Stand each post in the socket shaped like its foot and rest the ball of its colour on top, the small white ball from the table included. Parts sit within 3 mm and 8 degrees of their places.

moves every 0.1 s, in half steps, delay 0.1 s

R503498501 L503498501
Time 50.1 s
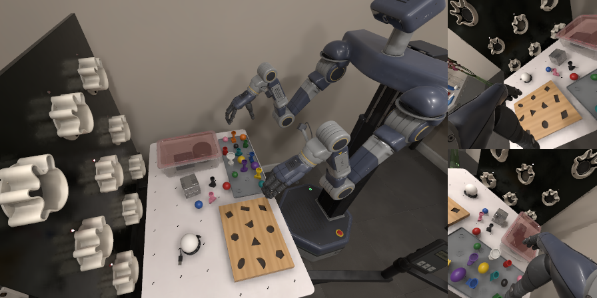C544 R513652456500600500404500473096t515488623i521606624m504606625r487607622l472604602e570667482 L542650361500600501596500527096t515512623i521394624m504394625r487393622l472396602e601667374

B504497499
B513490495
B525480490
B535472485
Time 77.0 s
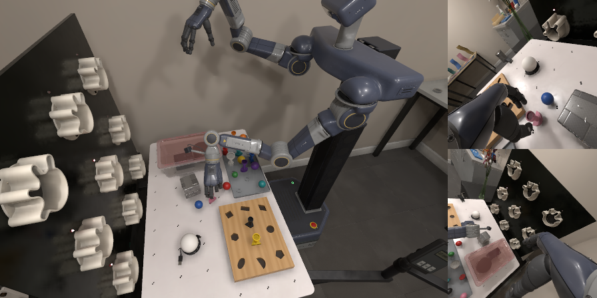C544 R472576476501600500426500433096t515488623i521606624m504606625r487607622l472604602e516587531 L478696388499600500498500600039t515480624i524426626m507426625r490460566l478461560e554665411

L504536499t500494499i499505499m499503499r500500498l501500498
L504536499t500499500i499502500m500501500r501500500l501500500
L502524499t500495500i500502500m500502500r500500499l500500499
L502512499t500502501i500498501m500500501r500500501l500500501
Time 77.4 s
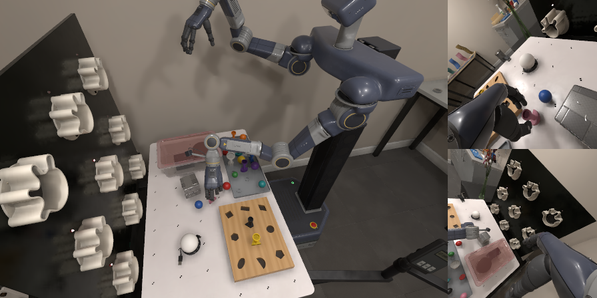C544 R472576476501600500426500433096t515488623i521606624m504606625r487607622l472604602e516587531 L478702387499600500499500600032t515476624i523430625m506428625r490460565l479461559e555666411

Li500498500
Lm500499500
hold
Lt500495500i500504500m500505500
Lt500494500i500510500m500505500
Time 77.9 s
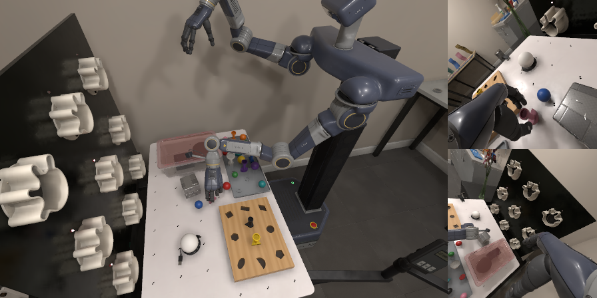C544 R472576476501600500426500433096t515488623i521606624m504606625r487607622l472604602e516587531 L478704387499600500499500600035t515478625i523428625m506428625r490460566l479461560e555666411

Lt500494500i500505500m500505500
Lt500495500i500505500m500505500
Lt500498500i500501500m500501500
Lt500494498i500504499m500503499r500500498l500500499
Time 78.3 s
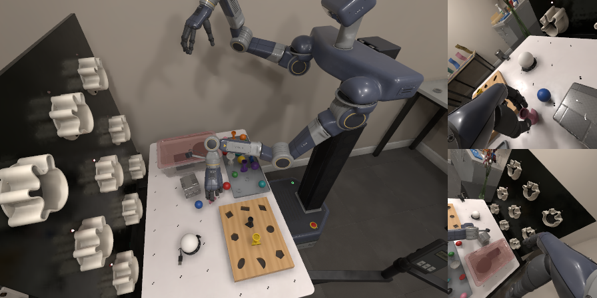C544 R472576476501600500426500433096t515488623i521606624m504606625r487607622l472604602e516587531 L478704387499600500499500600022t515471625i523435625m506434625r490460566l479461560e555666411

L504494499500502500500t501491498i500505499m500503499r500500497l501500497
L505474496500508500500m500503499r500500497
L508452491500514500500i499505499m500504499r500500497l501500497
L522434470500530500500i499506499m500505499r500500497
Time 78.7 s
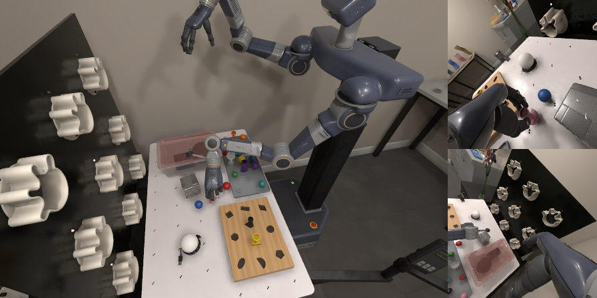C544 R472576476501600500426500433096t515488623i521606624m504606625r487607622l472604602e516587531 L478702387500600500501500600018t515469624i524437625m506435625r490460563l479461557e556667410

L540430448502544499500t500492498r500500497l500500498
L555442433502552499500m500504499r500500497l500500498
L559456425500556500500t500494498i499504499m500502499l500499498
L560468423500558500500t501496499i499503499r500499499
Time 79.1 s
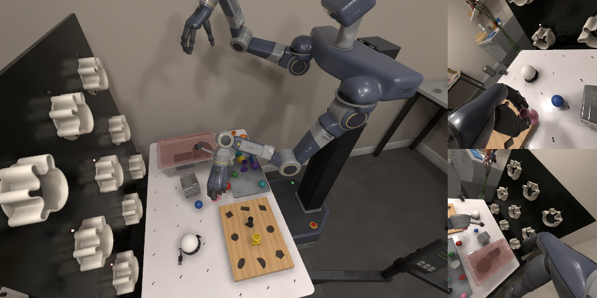C544 R472576476501600500426500433096t515488623i521606624m504606625r487607622l472604602e516587531 L485688377499600501530499595018t515469624i524437626m506436625r490460560l479460554e564672404

L557476422500558500500t501497499i499502499m500501499r500498500
L556482424498558501500r500499501l500500501
L557486428498558501500t501495499r499499502l500500502
L559488427500558500500t501492498i500504499m500503499r499500501l500500501
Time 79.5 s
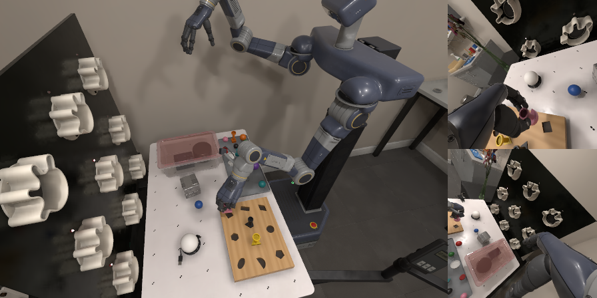C544 R472576476501600500426500433096t515488623i521606624m504606625r487607622l472604602e516587531 L497682361499600501568500574019t515470624i523437626m506436625r490459559l479460553e575678398

L559490425500558500500t501491498i500505499r500499499l500500499
L556494424500558500500r500499497l500499498
L558500423500558500500m500504499
L561502420500558500500r500499498l500499498
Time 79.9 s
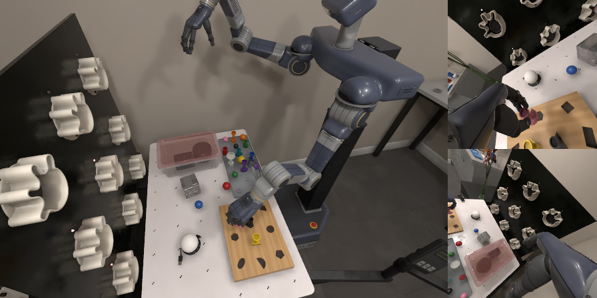C544 R472576476501600500426500433096t515488623i521606624m504606625r487607622l472604602e516587531 L509681344500600501592500538018t515469624i524437626m506436625r490458559l478459553e579678391

L564508417500556500500
L564514417498554501500t501494499m500503499
L560522423498548501500t501495499i499504499m500502499l501501501
L540540448500532500500t501495499i499503499r500501501
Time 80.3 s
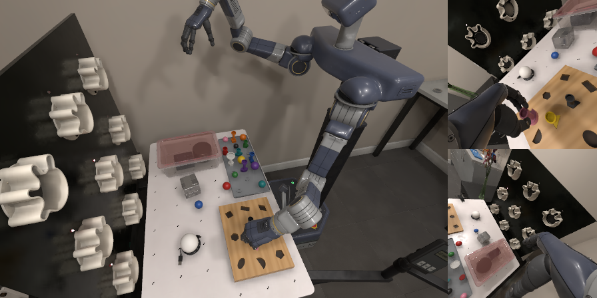C544 R472576476501600500426500433096t515488623i521606624m504606625r487607622l472604602e516587531 L522683326500600501600500497018t515470624i524437626m506436625r490457557l478458552e579673378

L520554475500518500500t500496499i499502499m500501500r500501502l501501502
L507550496t500497499r500501503l500501502
L503534501r500501503l500501502
L501518504t501495499l500500502
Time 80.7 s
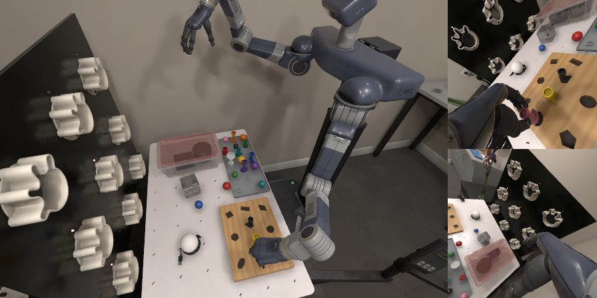C544 R472576475501600500426501433096t515488623i521606624m504606625r487607622l472604602e516587530 L528693319500600501598500481019t515470625i524437625m506436625r490458559l479460554e582671373

L501508504t501493498i499504499m500502499l501500501
L501502502t501491498i499505499m500503499r500499498l500499499
Ll500499498
Lr500499497
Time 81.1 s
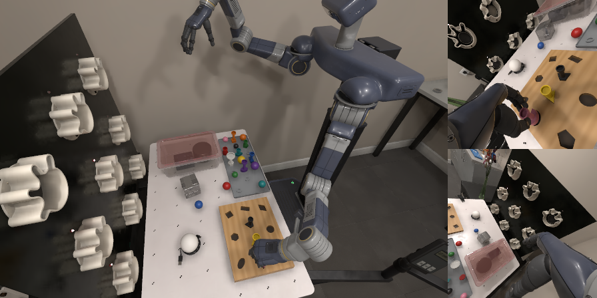C544 R472576476501600500426500433096t515488623i521606624m504606625r487607622l472604602e516587530 L528696319500600501598500481018t516470624i524437625m506436625r490459560l479460555e582672374

L503498501m500503498l500499498
Lt500494499
Lt500495499i500504499m500502499
Ll501501500
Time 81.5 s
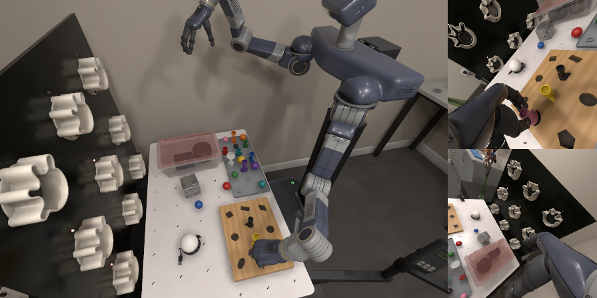C544 R472576476501600500426501433096t515488623i521606624m504606625r487607622l472604602e516587530 L528696319500600501598500481018t515470625i524437626m506436625r490458558l478458552e582672374

Lr500500501l501501501
L501498504t501495499i499503499m500501500
Lt501496499i499502499r500501502l500500502
hold
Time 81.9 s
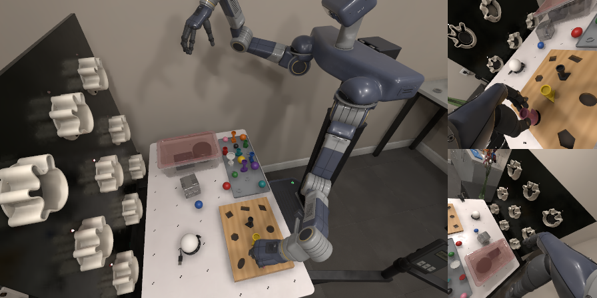C544 R472576476501600500426501433096t515488623i521606624m504606625r487607622l472604602e516587530 L528696319500600501598500481018t515470625i524438626m506436625r490458558l479459553e582672374

Lt501497499r500501502l500501502
Lt501495498i499503499m500502499
Lt501493498i499504499m500503499r499500500l501500500
Lt501491498i499505499r499499498l500499498
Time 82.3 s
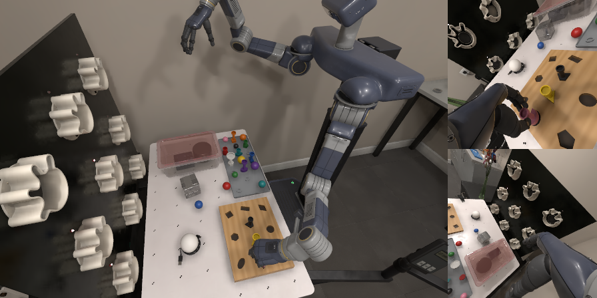C544 R472576476501600500426500433096t515488623i521606624m504606625r487607622l472604602e516587530 L528696319500600501598500481019t516470624i524437625m506436625r490459561l478460555e582672374

L505500503501502502500m500503499r500499497
L505504503l500499498
L504508501501500502500t500492498m500504499r500499498l500499498
L503510501
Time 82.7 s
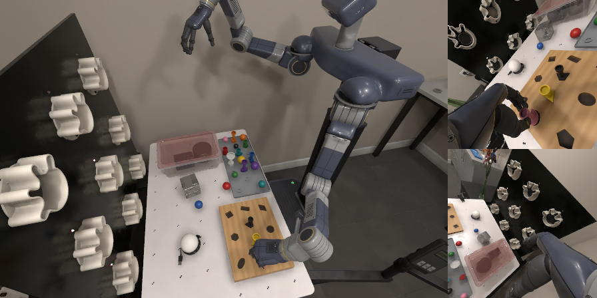C544 R472576476501600500426501433096t515488623i521606624m504606625r487607622l472604602e516587530 L528696319499600501598501480018t516469624i523437626m506436625r490458558l478459553e583672375

L503510501
L501510502
L503510501t501494499m500503499
L503510501
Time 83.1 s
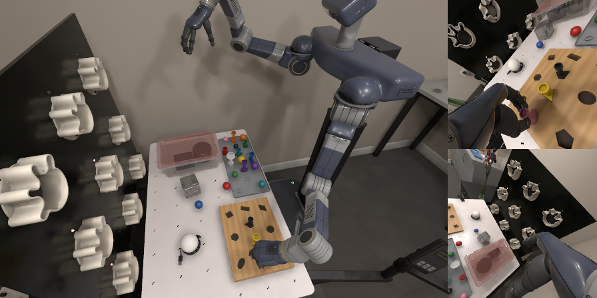C544 R472576476501600500426500433096t515488623i521606624m504606625r487607622l472604602e516587530 L528699319499600501598501481018t515469624i523437626m507436625r490458557l478458552e583673375

L503508501i500504499
Lt500495499i500503499m500502499r500500501l501501501
Lt500496499m500501499r500501502l501501502
Lt500497499i500502499r500501503l501501502
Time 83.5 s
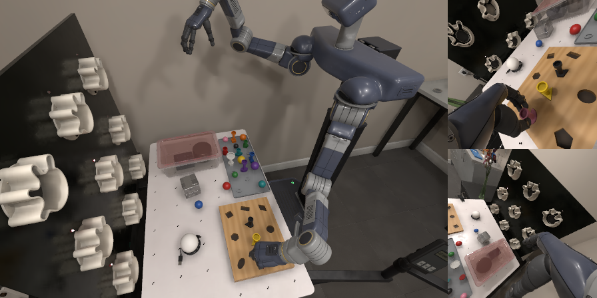C544 R472576476501600500426500433096t515488623i521606624m504606625r487607622l472604602e516587530 L528701319499600501598501480018t516470625i524438626m507437625r490458557l478458552e583673376

Lr500501503l500501502
Lt500498500i500501500m500501500r500500501l500500501
L501500502t500499500i499500500m500500501r500499498l500500499
Lt500501500i500499500m500499500r500500498
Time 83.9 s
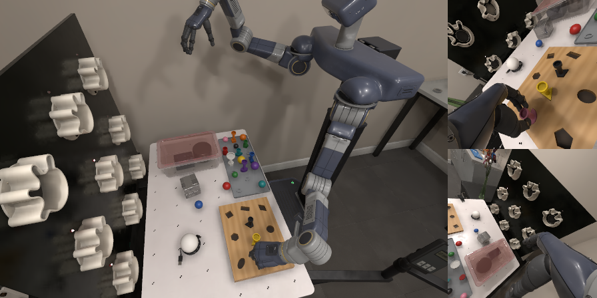C544 R472576476501600500426500433096t515488623i521606624m504606625r487607622l472604602e516587530 L528701319499600501598501480019t515471625i524437625m507436625r490459560l478460554e583673376

Lt500503500i500497500m500497500r500500499
L503494501t500504500i500496500m500496500
L503484501t500507500i500493500m500493500r500500501l500500501
L501468510t500508500i500491500m500492500r500502503l500501504
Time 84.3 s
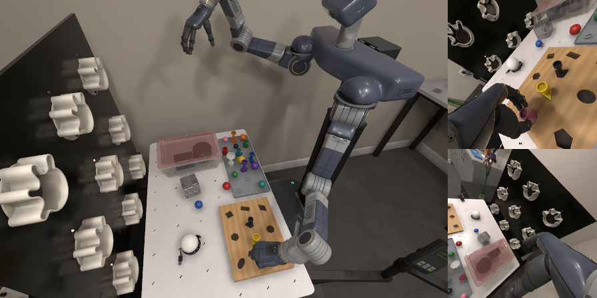C544 R472576476501600500426501433096t515488623i521606624m504606625r487607622l472604602e516587530 L528700319499600501598501480026t515474625i524433625m507433625r490458559l478460553e583673376

L498452534r500502503
L496446562500498500500r500502503l501501504
L494454588r500500502
L490466604500496500500r500500502
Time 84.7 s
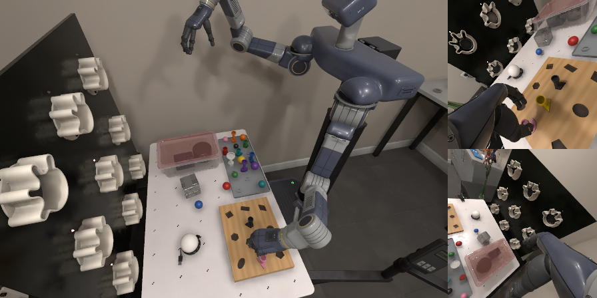C544 R472576475501600500426501433096t515488623i521606624m504606625r487607622l472604602e516587530 L527691328499600501598501482041t515481625i524425625m507426625r490461562l479461558e583675378

L488476610r500500502l500500501
L489482612502498499500r500500502l500500501
L489486614502496499500
L489490614r500499501
